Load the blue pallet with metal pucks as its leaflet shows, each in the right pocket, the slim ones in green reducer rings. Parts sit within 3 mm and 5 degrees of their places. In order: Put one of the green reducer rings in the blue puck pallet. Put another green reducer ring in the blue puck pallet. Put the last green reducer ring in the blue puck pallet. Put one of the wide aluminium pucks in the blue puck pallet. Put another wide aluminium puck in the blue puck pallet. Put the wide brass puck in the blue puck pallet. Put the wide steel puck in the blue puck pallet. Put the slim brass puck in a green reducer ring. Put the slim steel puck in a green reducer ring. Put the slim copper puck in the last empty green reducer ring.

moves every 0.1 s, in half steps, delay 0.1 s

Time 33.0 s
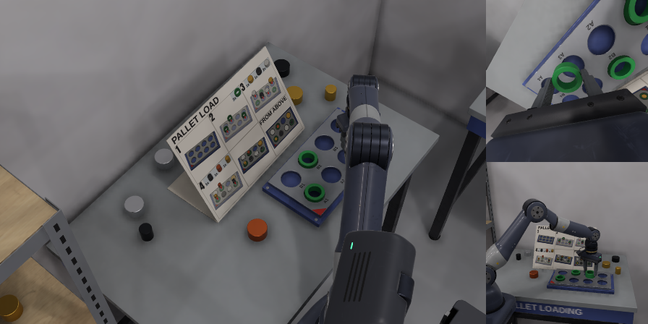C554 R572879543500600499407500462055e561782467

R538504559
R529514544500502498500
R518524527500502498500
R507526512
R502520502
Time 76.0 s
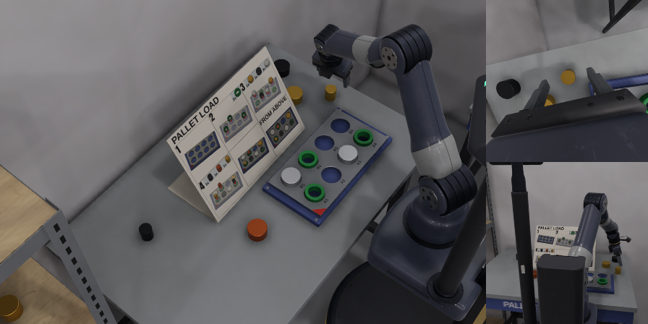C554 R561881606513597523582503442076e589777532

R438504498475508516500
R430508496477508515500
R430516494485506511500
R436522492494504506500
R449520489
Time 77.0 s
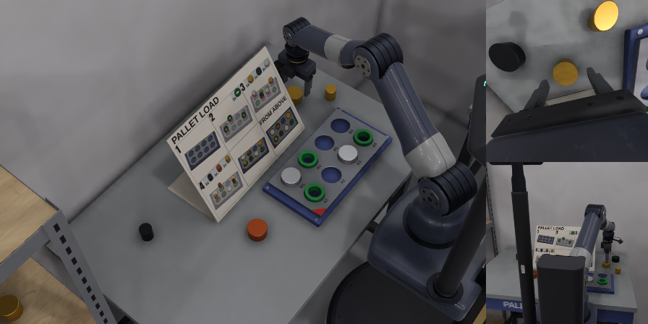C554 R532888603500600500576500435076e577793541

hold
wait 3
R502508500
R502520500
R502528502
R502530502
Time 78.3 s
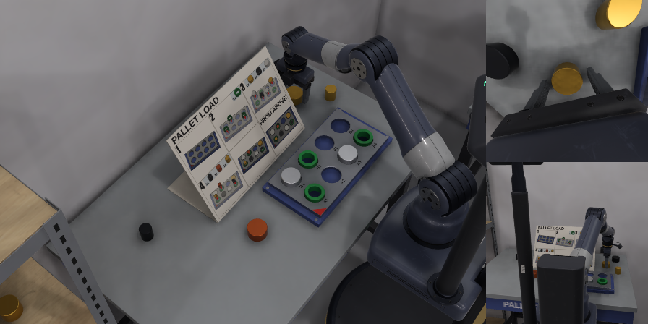C554 R532897604500600500576500435076e575797544

R500498498500500500460
hold
hold
hold
hold
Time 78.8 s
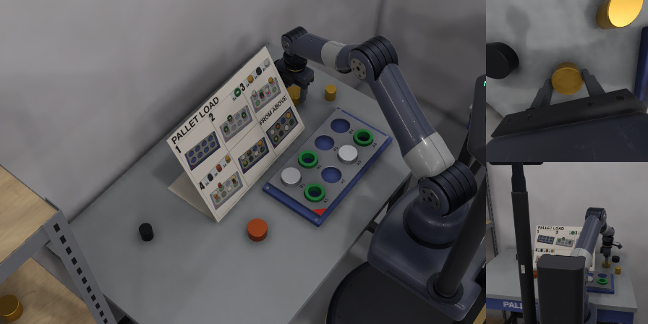C554 R531897604500600500576500435055e575797544

hold
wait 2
R502488500
R502476500
R502456500
R502444498
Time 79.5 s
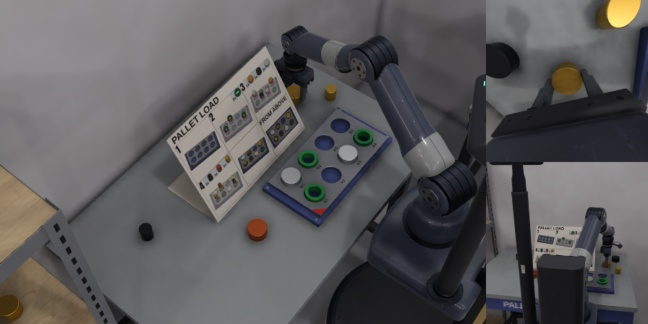C554 R532896604500600500576500435055e575796544

R508432493
R519430481
R536446462
R552468445
R560484436
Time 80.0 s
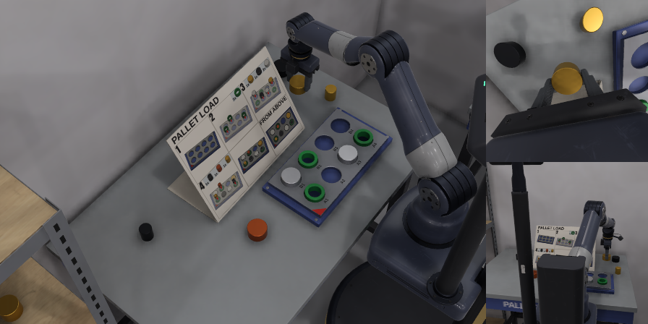C554 R536880600500600500576500435055e580786537

R560494436
R562498436
R562496438
R558496442
R552496445
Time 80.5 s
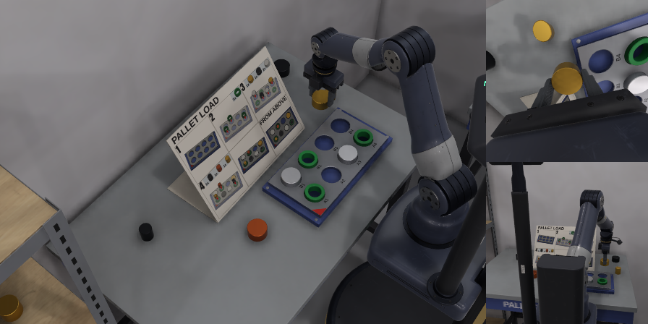C554 R552880582500600500576501435055e591772525

R545498453
R541502459
R530512468
R519518479
R511520491
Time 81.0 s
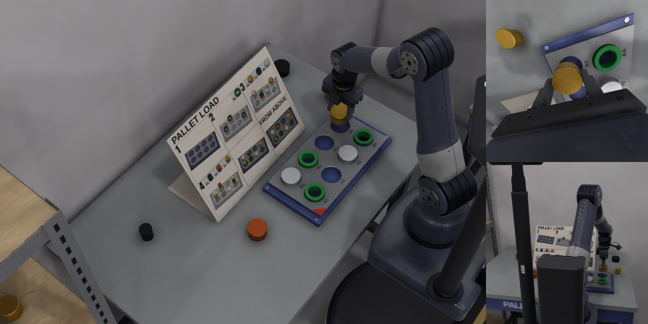C554 R564882570500600500576500435055e597766517

R504516496
R502506500500498500500
hold
hold
R500496498
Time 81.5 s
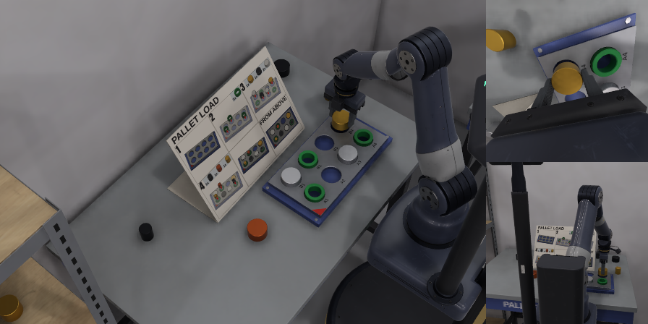C554 R565886569500600500577500436055e596767519

hold
R500502500
R500506500
R500506500
R500504500
hold
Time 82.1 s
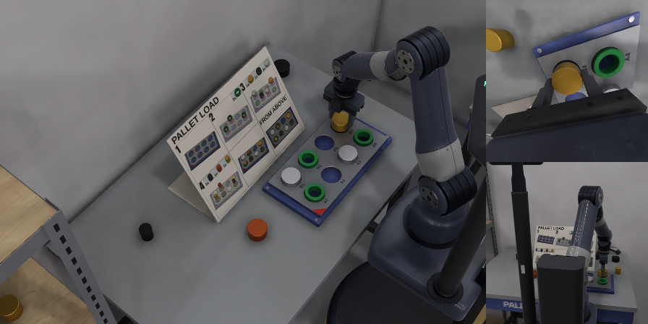C554 R564888569500600500577500436055e596768520

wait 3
R502496498
R502498498
R502500498
R502504500
R500506500
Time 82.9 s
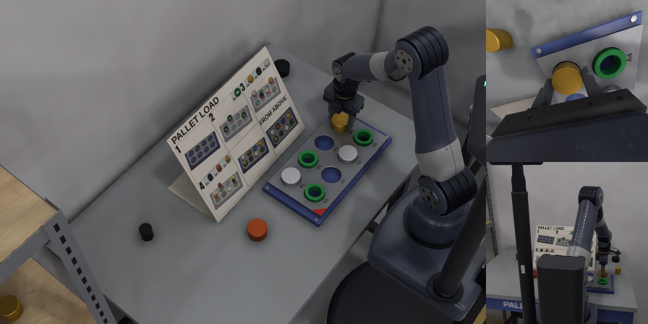C554 R564889569500600500577500436055e595768521

R500506498
R502504498
R502502498
hold
hold
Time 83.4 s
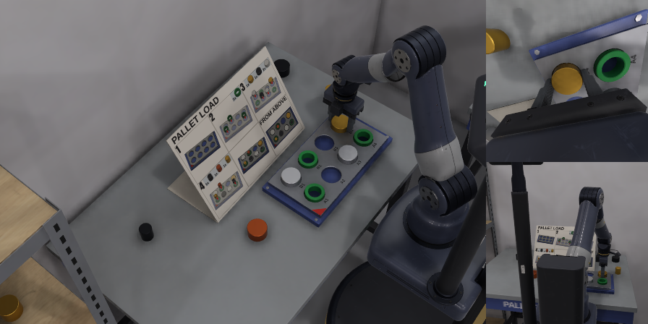C554 R565892569500600500577500436055e594769522

hold
R500498498500500500514
R500498498500500500513
hold
R502500500
R502494500
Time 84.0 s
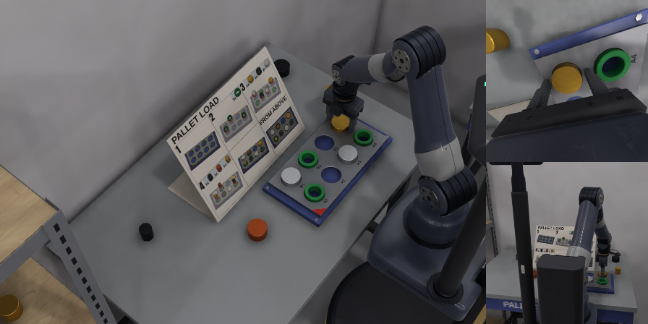C554 R564892569500600500577500436068e594769522

R502482500
R502472498
R502464498
R500470500
R500486500
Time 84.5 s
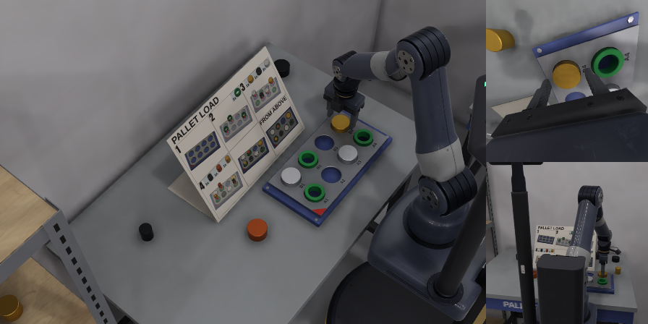C554 R565886569500600500577500436068e596767519

hold
hold
R499496512500502500500
R494494526500504500500
R489492541500510502500
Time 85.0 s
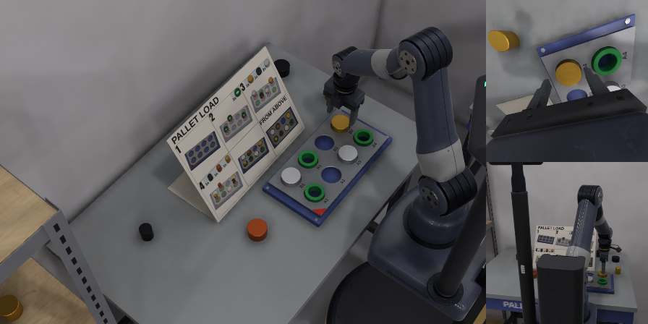C554 R564884571500600500576500435068e597767519

R487492553500516504500
R486490561500526506500
R484490561500532506500
R482490555500536506500
R483492549500536506500
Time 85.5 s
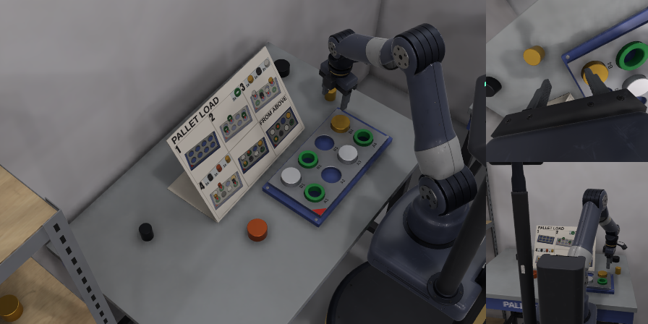C554 R560882586496600500560502420068e595771526

R483496543500534506500
R481498539500536506508
R480498537499536508500
R480500535499536508500
R478500535502536506500
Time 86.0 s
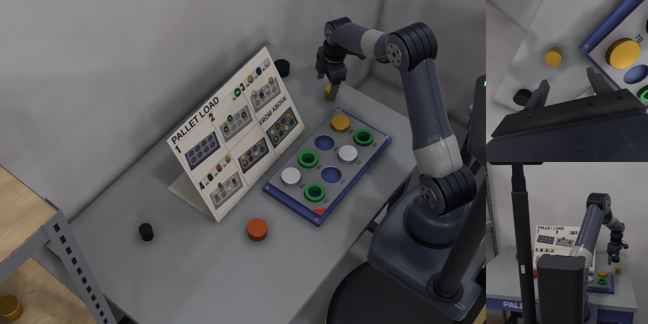C554 R554881598490599501529504404076e593776533

R476502533502534506500
R476502531500534506500
R476502533500536506500
R476502531500536506500
R474502530499534508500
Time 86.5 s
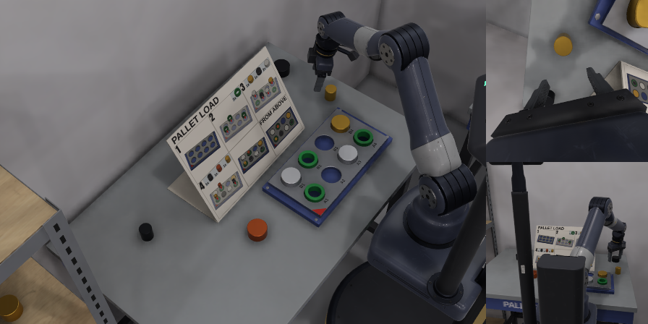C554 R548882607486599505495505400076e590782538

R474502530499534508500
R472502530500536506500
R470506532500536506500
R468506534502536506500
R464508538502536506500
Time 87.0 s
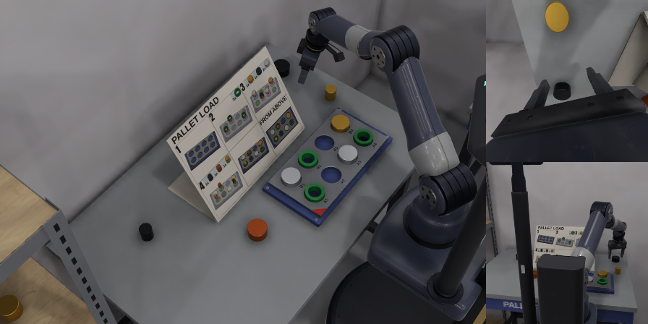C554 R539883616483598510461502408076e587788543

R459510541499534508500
R455510545500530506500
R455508547502524504500
R459508541502516504500
R466508532
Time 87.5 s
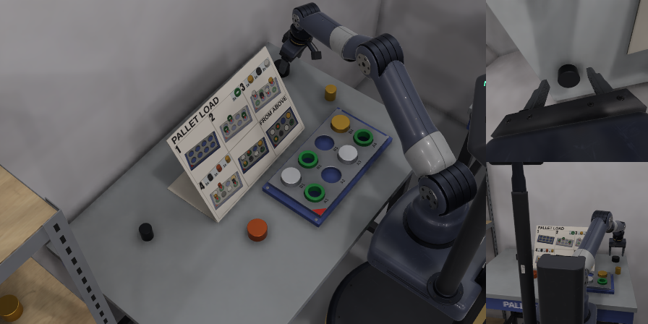C554 R527886629482597515437500422076e580801550

R474504524500502502500
R483502517
R492500507
R498500502
hold
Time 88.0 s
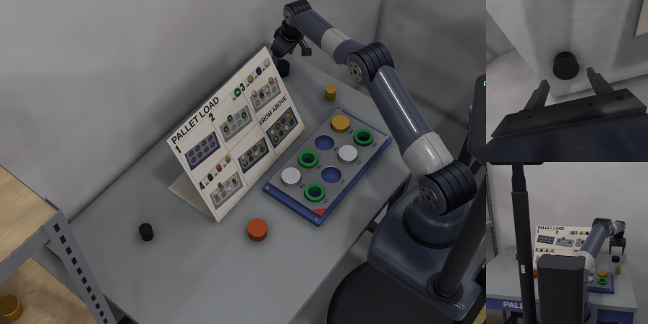C554 R522888634481597515435499424076e576812554

hold
hold
hold
R502496498
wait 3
R500508496
R500520496
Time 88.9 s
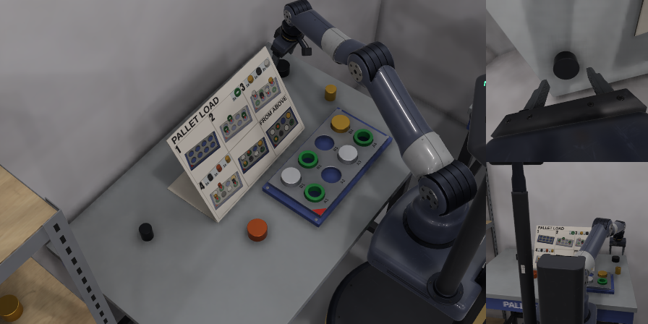C554 R522887634481597515435499424076e576812554

R500528496
R500532496
R500528496
R502522496
R502510498
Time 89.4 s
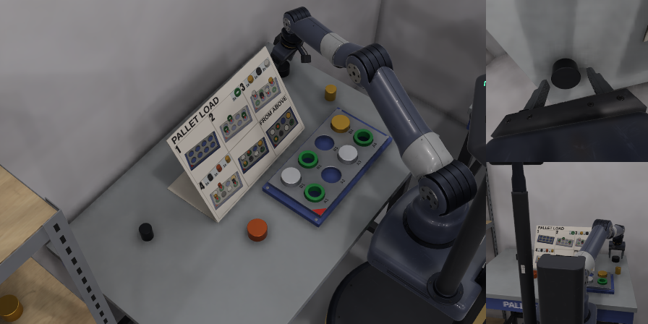C554 R522895633481597515435499424076e575814555

hold
hold
R502496498500500500460
hold
hold
hold
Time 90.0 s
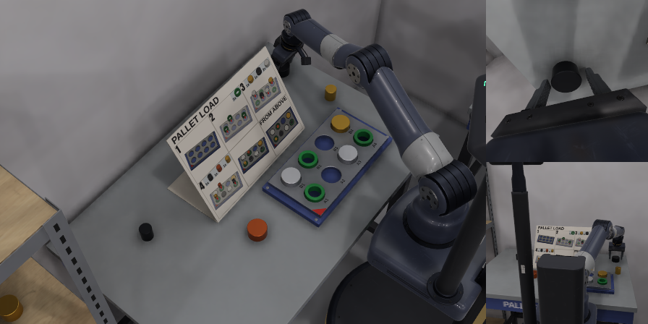C554 R522896633481597515435499424067e575814555

hold
hold
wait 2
R500488500
R500474500
R500452500
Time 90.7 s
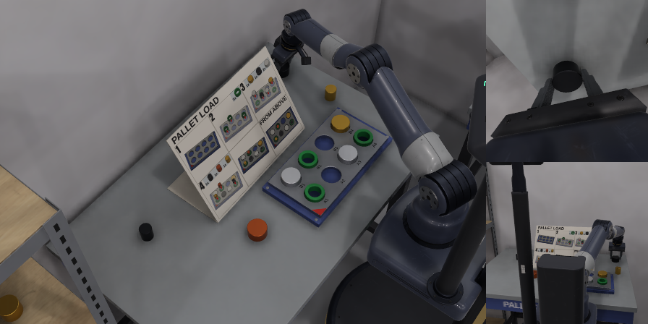C554 R522896633481597515435499424055e575814555

R504438496502498500500
R517430481
R532434464500496500500
R548450445500494500500
R558470432500492500500
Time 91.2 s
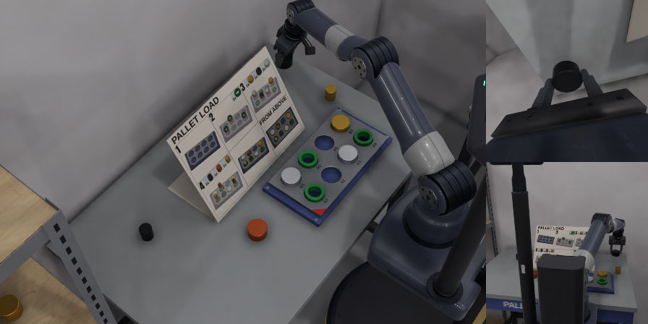C554 R525882629481597515437500422055e579802550

R563482426500492500500
R565486424500490500500
R565488424500490500500
R563490424500488500500
R561490422500488500500
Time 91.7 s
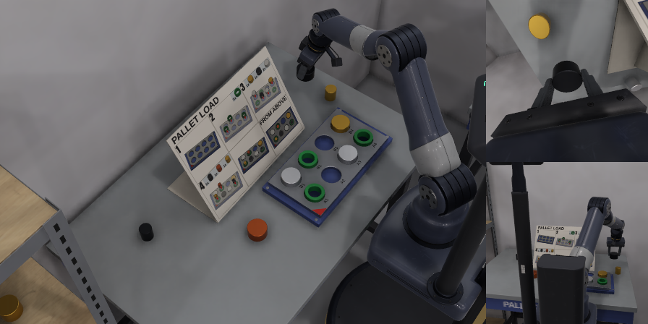C554 R542878610479597514443500417055e590780536

R557488419500488500500
R550488415500486500500
R540490412498486498500
R526494407498488498500
R516496405500488500500
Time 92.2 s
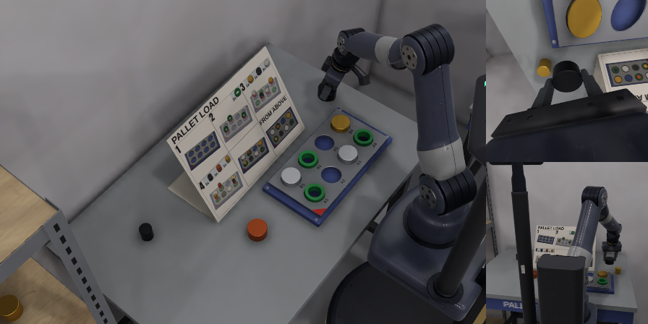C554 R556876587478597512454500411055e599767521

R506496402500488500500
R498496402500486500500
R494496403500488500500
R494496401498490500500
R494496401498490500500
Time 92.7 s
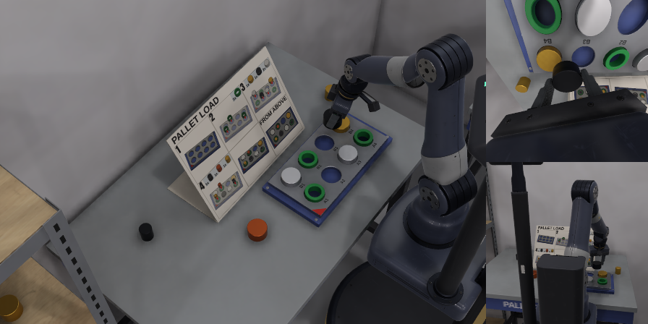C554 R557876560477597509465501406055e604760505

R494496403500490502500
R494498409500492502500
R495500416498494500500
R495506428498496500500
R496512440500498500500
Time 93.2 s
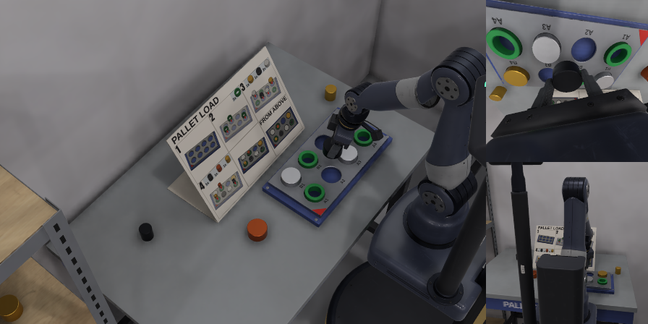C554 R555877534477597507473501404055e610757491

R497522458
R499528480
R500526494
R502520498
R500508500
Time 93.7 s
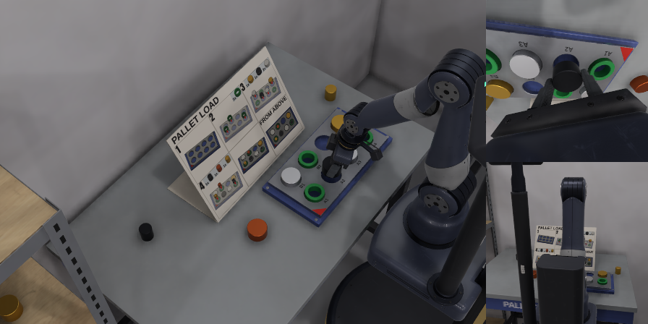C554 R554884525477597507473501404055e607757492

hold
hold
R502496500
hold
R502502500
R502506498
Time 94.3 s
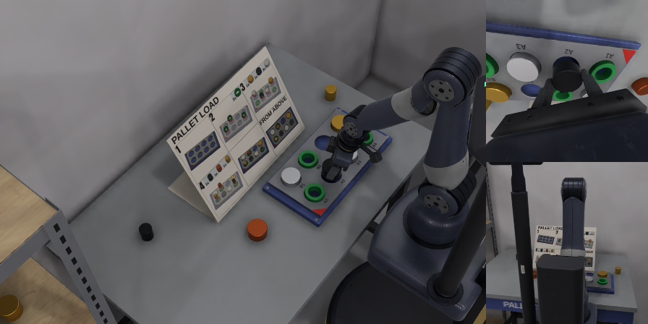C554 R554885525477597507473501404055e605758493

R502508498
R502506498
hold
R502498500500498502500
R502496500
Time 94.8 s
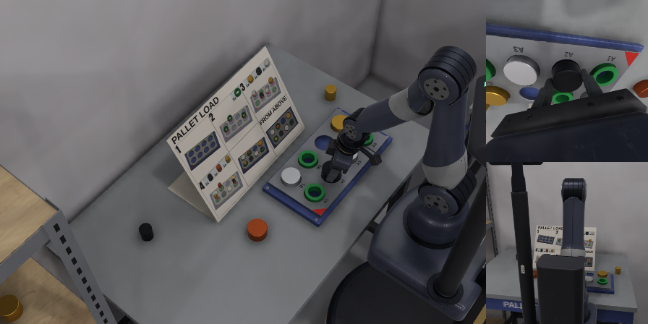C554 R554888524477597507474501404055e603758494

R502496500500500500500
hold
hold
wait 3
R502496502
hold
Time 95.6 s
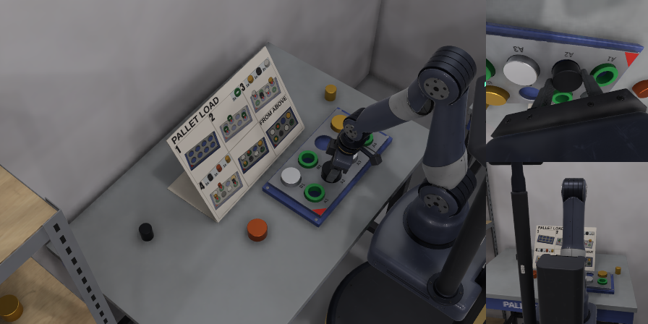C554 R554888524476597507474501403055e603758495

hold
hold
R500498500
R500500500
R502502500
R502504500
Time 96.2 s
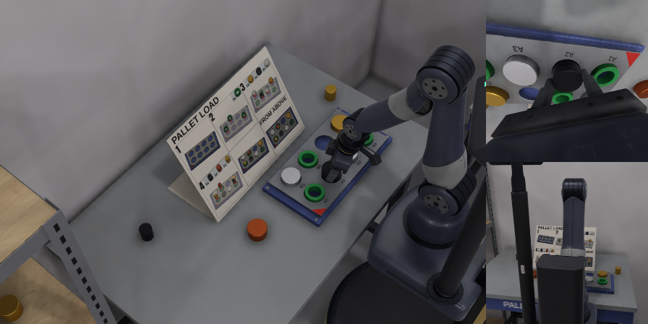C554 R554888524476597507474500403055e602759495

R502506500
R500508500
R500506500
R500502500
hold
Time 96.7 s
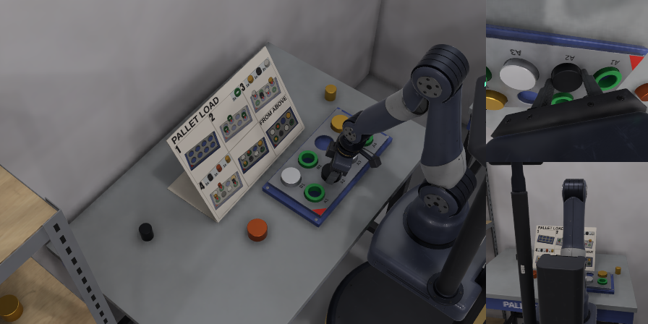C554 R554891524477597507474501403055e600759497

R502498500
hold
hold
R500500500500500500515
R500500500500500500511
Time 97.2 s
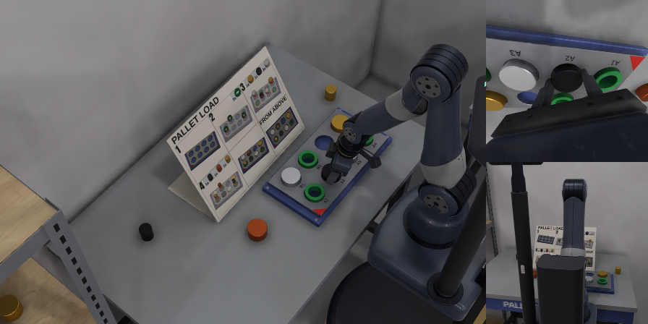C554 R554891524476597507474500403055e599759497

hold
hold
R502496500
R502486500
R502476500
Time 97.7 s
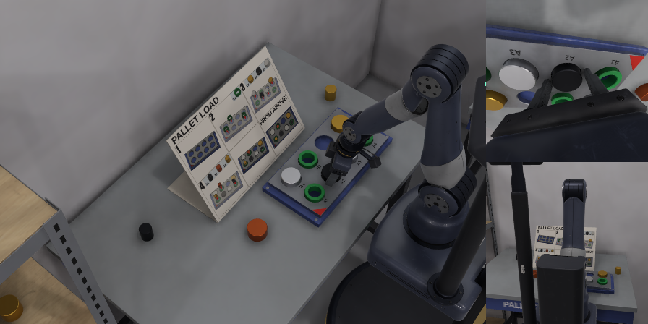C554 R554891524476597507474500403066e599759497

R502468500
R500466502
R500476502
hold
hold
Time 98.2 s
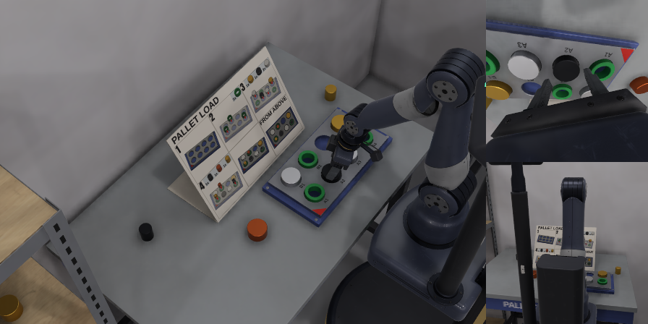C554 R554884525476597507474501403066e606757492

hold
R501498512
R502496528
R503494546498502498500
R504492560498506498500
R507490577498512496500
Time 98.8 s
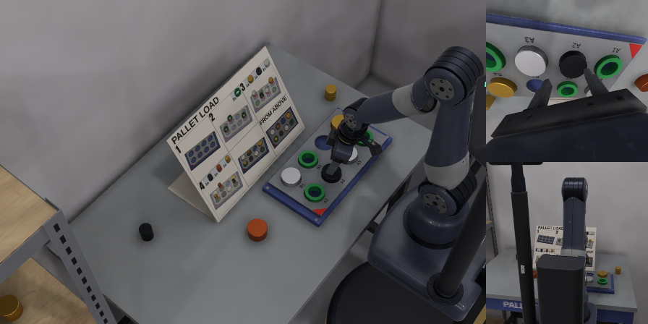C554 R554883530477597506473500404066e606758494

R508490589497516492492
R508490595495518490500
R508494597495522488500
R508496599495524486500
R508500597495526488500
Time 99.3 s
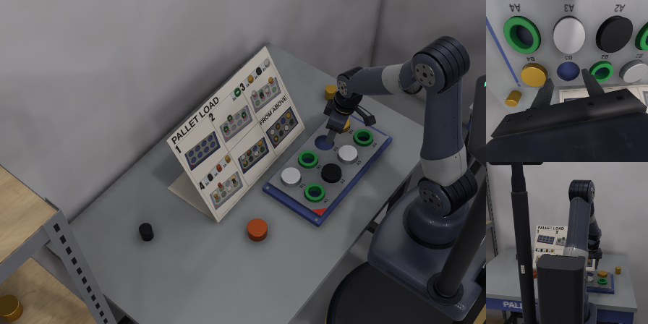C554 R556881554485599505459498409058e601761506

R510506597495524488500
R510510597495522488500
R508514597497520490500
R508514591499516492500
R509514581498510496500
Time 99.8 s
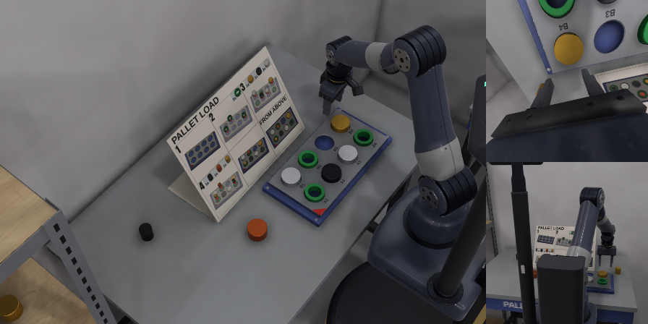C554 R558883581497600501440499420058e594771525

R507512573500506498500
R504510560
R503508548
R504504536
R502502526
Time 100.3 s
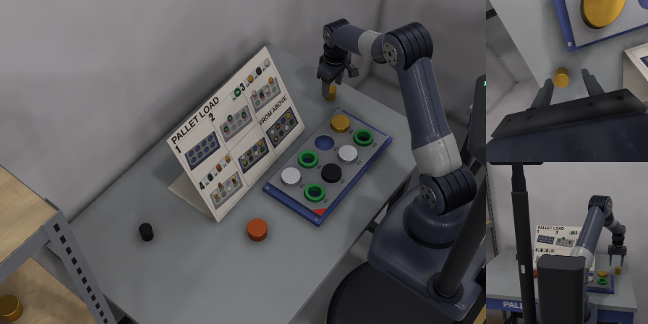C554 R560886600500600500435500424058e592780538

R501500514500500500500
hold
hold
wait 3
R500498496
hold
